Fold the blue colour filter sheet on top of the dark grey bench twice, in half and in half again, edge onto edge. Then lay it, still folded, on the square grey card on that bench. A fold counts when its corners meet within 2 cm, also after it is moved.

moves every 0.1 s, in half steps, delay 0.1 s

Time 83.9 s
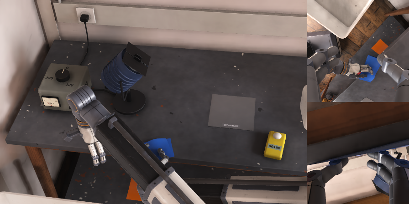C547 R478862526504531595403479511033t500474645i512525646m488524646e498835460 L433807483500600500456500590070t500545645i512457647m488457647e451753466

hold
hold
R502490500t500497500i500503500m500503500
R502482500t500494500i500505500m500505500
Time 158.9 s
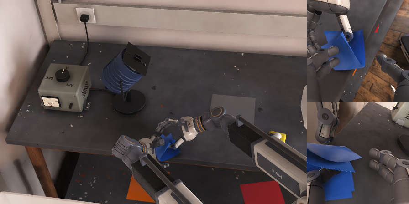C547 R487861541410543502486466593040t500471646i512528646m488528646e554828518 L487857516549575544527536410072t500545646i512456647m488456647e472808469

Rt500497500 L498502507496502499500i500496500
L498502507t500505500i500495500m500495500
L498502507498502500500t500504500i500496500
L497502505498502500500t500505500i500495500m500495500
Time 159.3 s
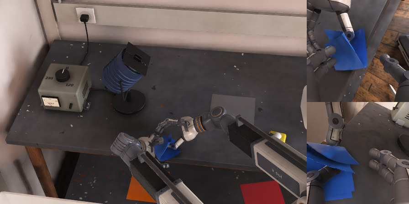C547 R487861541410543502486466593040t500471645i512528646m488528646e554828518 L486858518550576542526533409082t500551646i512451647m488451647e471808472

L498502507496502501500
Rt500498501 L498502507t500505500i500495500m500494500
L498502507498502499500t500503500i500497500m500497500
L499502506t500504500i500496500m500496500
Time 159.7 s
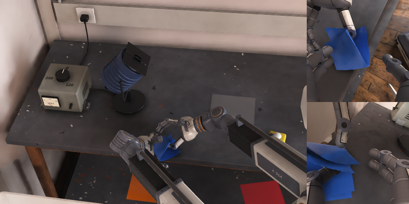C547 R487861541410543502486466593040t500471645i512528646m488528646e554828518 L485859519550577540525531408093t500556646i512446647m488445647e470808474

L499502504
hold
hold
hold
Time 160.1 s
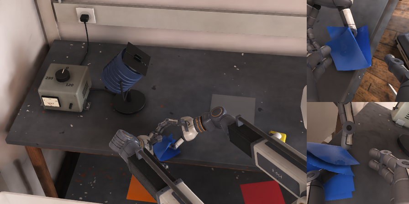C547 R487861541410543502486466593039t500471645i512528646m488528646e554828518 L485859520551577539524531408097t500558646i512443647m488443647e469809475

hold
L502498500500500502500
L504498501499500504500
L509500502499500506500
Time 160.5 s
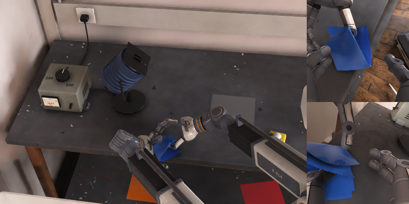C547 R487861541410543502486466593039t500471645i512528646m488528646e554828518 L486859520550577539524531408097t500558646i512443647m488443647e470809475

L511502501499500506500
L511504501500500508500
L509504502500500508500
L509504502500500508500
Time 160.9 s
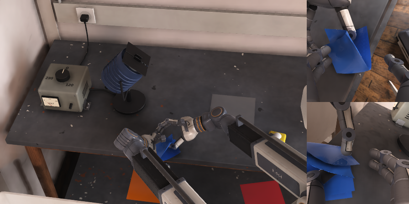C547 R487861541410543502486466593039t500471645i512528646m488528646e554828518 L487860520545580539522532408097t500558646i512443647m488443647e474808476

L509506502
L510508500501500504500
L510508500501500504500
L510504500
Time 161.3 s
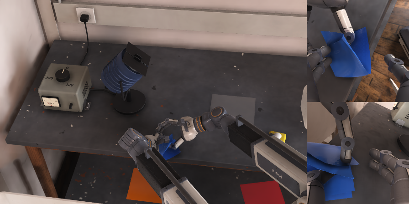C547 R487861541410543502486466593039t500471645i512528646m488528646e554828518 L489862521543581539521533408097t500558646i512443647m488443647e477809476

L510502500
L514502499
L516500500m500501500
L516500500
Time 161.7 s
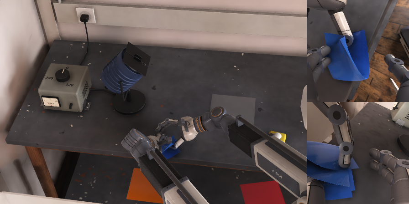C547 R487861541410543502486466593039t500471645i512528646m488528646e554828518 L491862521542581540522534408099t500558646i512443647m488440646e479809475

L514500499498502500500m500504500
L512502499
Lm500507501
Rt500497500 Lm500508501
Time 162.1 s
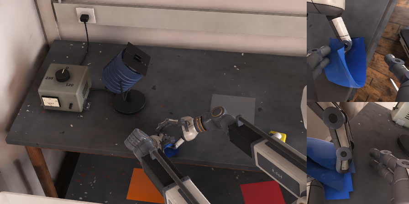C547 R487861541410543502486466593039t500471645i512528646m488528646e554828518 L493862521542582540521534408100t500558646i512443647m488439645e481809475

hold
Lm500509502
Rt500497501 Lm500510502
hold
L503500497m500511502
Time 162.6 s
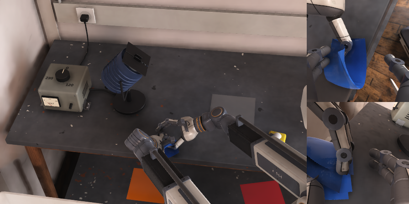C547 R487861541410543502486465593039t500471645i512528646m488528646e554828518 L493862521542582540521534408100t500558646i512443647m488440645e481809475

L507500496
L510500498m500512503
L512500497
L511498495m500512502
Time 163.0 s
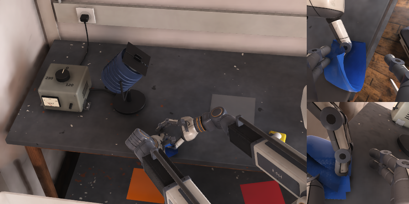C547 R487861541410543502486465593039t500471645i512528646m488528646e554828518 L494862521542582540521534408099t500558646i512443647m488441646e482809475

L511498495m500513502
L511500495
L511500495
Rt500496502 L511500495m500513501
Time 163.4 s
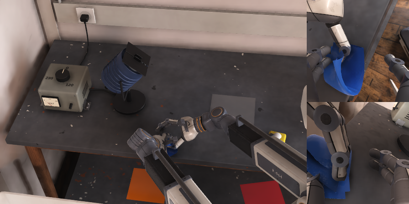C547 R487861541410543502486465593039t500471645i512528646m488528646e554828518 L496862520542582540521534408099t500558646i512443647m488442647e483808474

L509500496
hold
hold
hold
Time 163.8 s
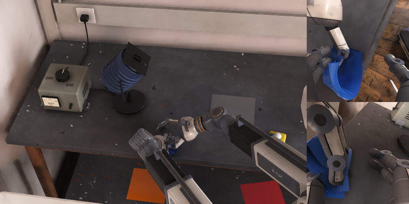C547 R487861541410543502486465593039t500471646i512528646m488528646e554828518 L497861520541582540521534408098t500558646i512443647m488443647e484808474

L503502497
Rt500496501
hold
hold
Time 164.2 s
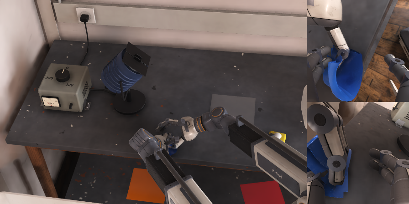C547 R487861541410543502486465593039t500471646i512528646m488528646e554828518 L497861520542582540521534408098t500558646i512443647m488443647e484808474

hold
R498500500 L503500497
R498498500t500496500 L503498497
R498496499 L501498498
L501496498
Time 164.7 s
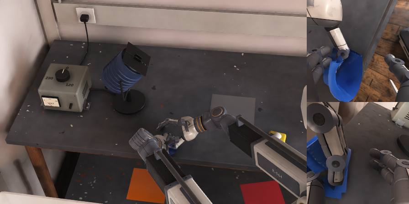C547 R487861541410543502486465593040t500470645i512528646m488528646e554827518 L497861520542582540521534408097t500558646i512443647m488444647e484808474

R500496498 Lm500509501
Rt500499500
Rt500500501 Lm500506501
Rt500501500
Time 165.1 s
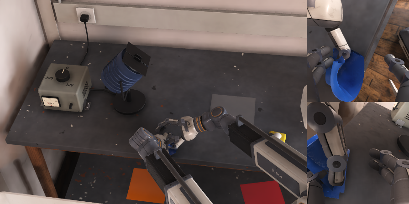C547 R487861541410543502486465593042t500468645i512528646m488528646e554827518 L497861520542582540521534408096t500558646i512443647m488447647e484807474

Rt500502500 Lm500505501
R498496500t500502500 L503500497m500504501
R500494500t500502500 L505498497498498499500
Rt500502500 L508496498498496499500m500504501
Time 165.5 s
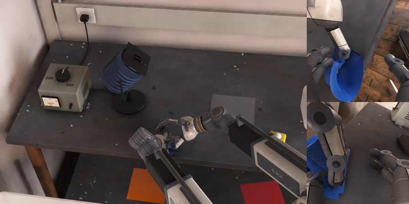C547 R487861541410543502485465593042t500469645i512528646m488528646e554827518 L497861520542582540521534408097t500558646i512443647m488445647e484807474

R500492498t500503500 L510496498500494500500m500504500
L510496498500494500500m500503500
L509496496500494500500
Rt500502500 L510498498500494500500
